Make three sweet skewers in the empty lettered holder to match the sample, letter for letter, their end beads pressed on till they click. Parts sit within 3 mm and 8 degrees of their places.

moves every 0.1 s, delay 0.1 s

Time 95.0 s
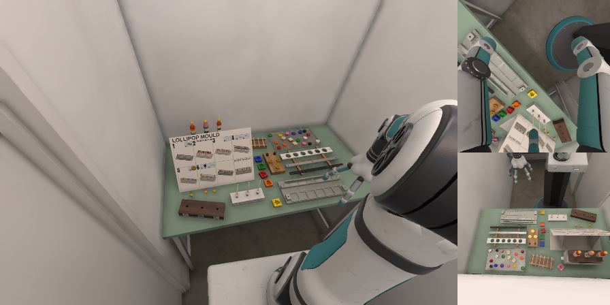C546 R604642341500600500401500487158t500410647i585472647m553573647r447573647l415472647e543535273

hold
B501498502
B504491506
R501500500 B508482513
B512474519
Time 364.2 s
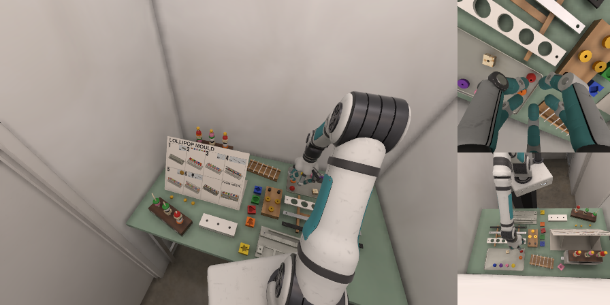C546 R587690388499600500423500563035t500474647i524492647m515521647r485521647l476492647e560559320

R542508532501497500500
R541507531501497500500
R538508529501497499500
R534510526501497499500
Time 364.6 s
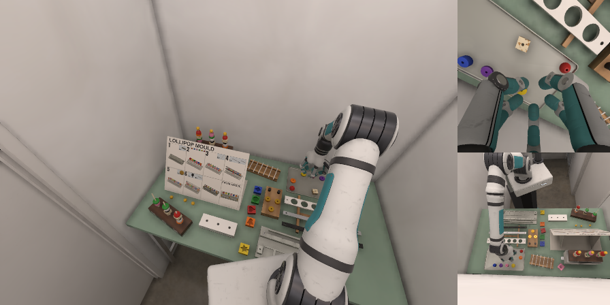C546 R605694402499600500420499560035t500474647i524492647m515521647r485521647l476492647e569572329

R526517520
R519524515500499499500
R511528509
R504527504
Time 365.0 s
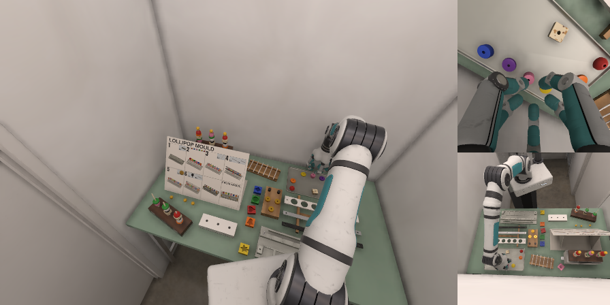C546 R615702410500600499418500558035t500474647i524492647m515521647r485521647l476492647e575586335

R501524501501500500500
R500520500
R499516499
R499513499
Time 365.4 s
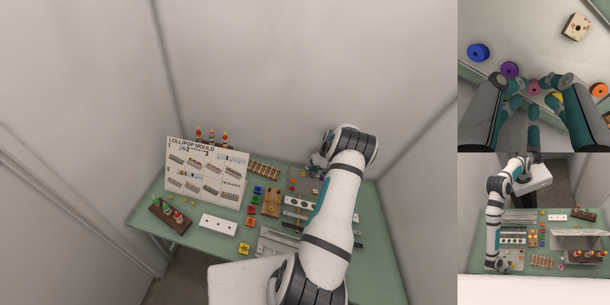C546 R616713411499600500418500558035t500474647i524492647m515521647r485521647l476492647e576593337

R499509499
R500505499
R500501499
hold
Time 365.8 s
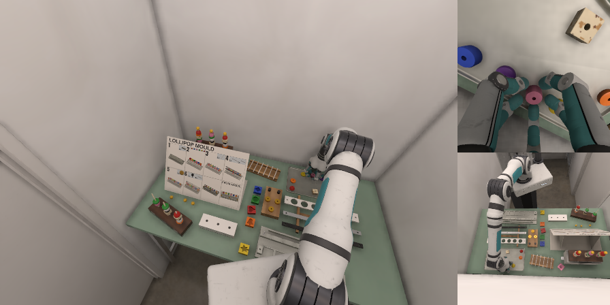C546 R616717411500600500418500558035t500474647i524492647m515521647r485521647l476492647e576595338

R499499499
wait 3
R498499499
hold
hold
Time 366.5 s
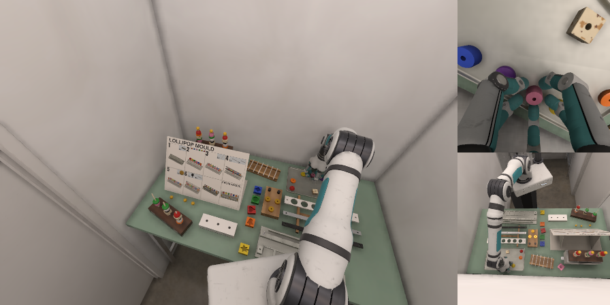C546 R616717411500600500418500557035t500474647i524492647m515521647r485521647l476492647e576595338

R499498499
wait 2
Rt500504500i497501500m497497500r503496500l504502500
Rt500505500i495502500m497495500r504495500l506502500
Rt500505500m497495500
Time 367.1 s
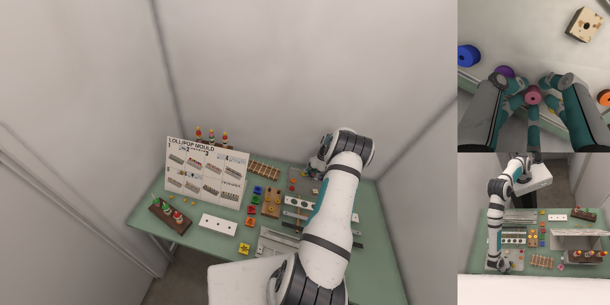C546 R616717411500600500418500558031t500476647i523492647m514520647r486519647l477493647e576594338

Rt500505500i495502500m496495499r504495499l506502499
Rt500505500i495502500m496495500r504495500l506502500
Rt500501500i495501500m499499500r501499500l501500500
Rt500503498i496501498m497496497r503496497l505501497
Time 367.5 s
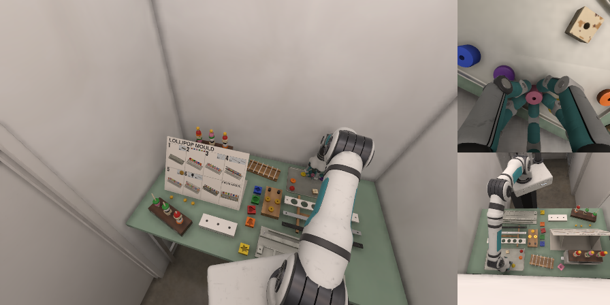C546 R616716411500600500418500558022t500481648i519494647m512516648r489515648l482494648e576594338

Rt500507495i490503494m493491493r507491493l510503493
Rt500512494i486505491m490487491r510486491l516505491
Rt500512494i485505491m490487491r509487491l516505491
Rl515505492
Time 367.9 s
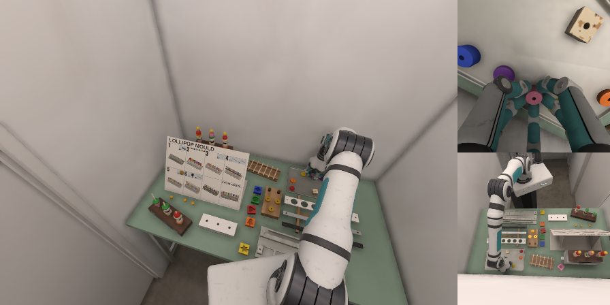C546 R616717411500600500418500558020t500481646i518495646m511515646r490514647l483494646e576594338

Ri486504492m491487492
hold
R499497499
R499494499
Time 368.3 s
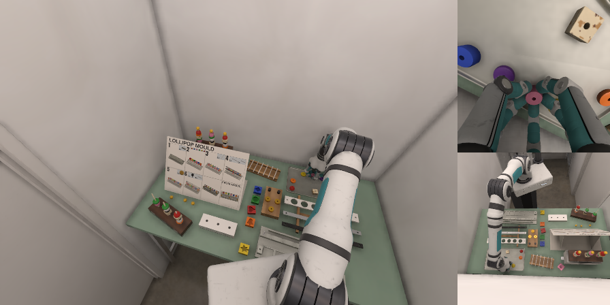C546 R616716411500600500418500558020t500482646i518495646m511515646r489514646l483494646e576594338

R500489499
R500484499
R498478497
R496472495500501500500
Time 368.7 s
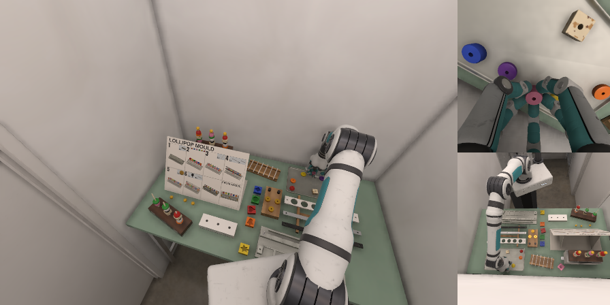C546 R615709410500600500418500558020t500482646i518495646m511515646r489514646l483494646e575590336

R491468491
R484468485500502500500
R474472479500503500500
R465479473500503500500
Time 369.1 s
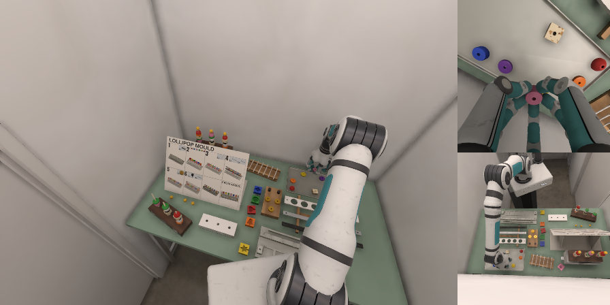C546 R609698405500600501420500560020t500482646i518495646m511515646r490514646l483494646e570576331

R458484469500503500500
R456486467499503500500
R456487467499503501500
R456487467500503501500
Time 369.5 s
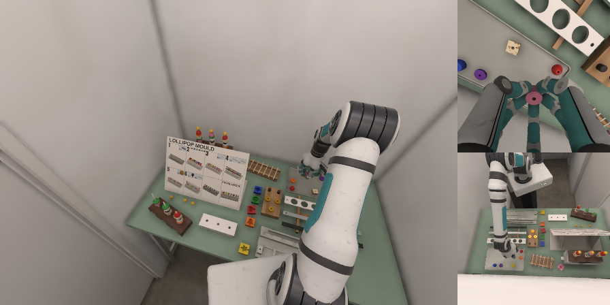C546 R591692392500600500423500564020t500482646i518495646m511515646r490514646l483494646e561561322

R456487467500503500500
R456488467499503500500
R456489468499503501500
R456488469499503501500i485503492m492487492l515506492
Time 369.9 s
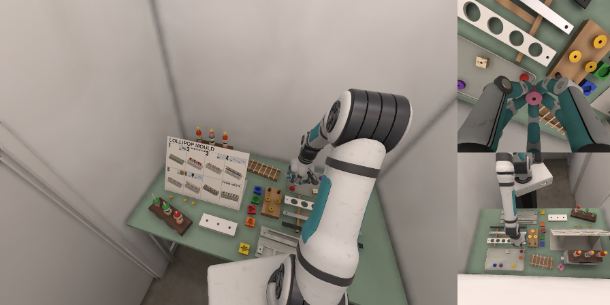C546 R572687378500600501426500567020t500482646i518495646m511515646r490514646l483494646e551550312

R456488469500503501500
R456489470500503501500
R455489472
R454489474499503500500
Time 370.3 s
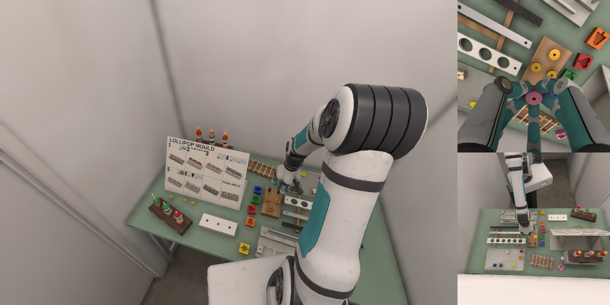C546 R553682366500600501429500570020t500482646i518494646m511514646r490514646l483495647e542542300

R453489474499503500500
R452488476500503501500
R451488477500503501500i486504492m491488492l515504492
R451488478500503501500
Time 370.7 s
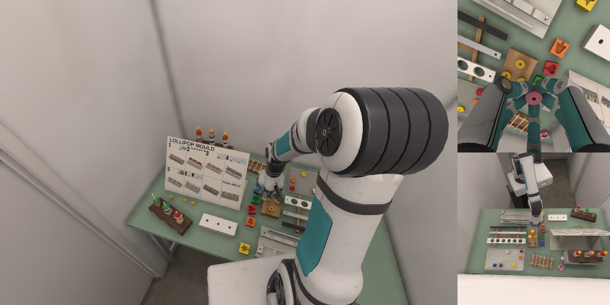C546 R532677356501600501432500573020t500482646i518494646m511514646r490514646l483495647e535538289

R451489480500503501500
R450490482499503501500
R449491484499503501500
R448492487
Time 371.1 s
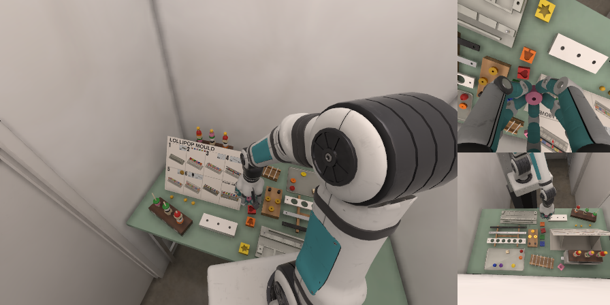C546 R510673348501600500436500576020t500482646i518494646m511514646r490514646l483495647e531536282

R448493490500502501500
R448494493500503501500
R447495497499504502500
R445496500499503502500
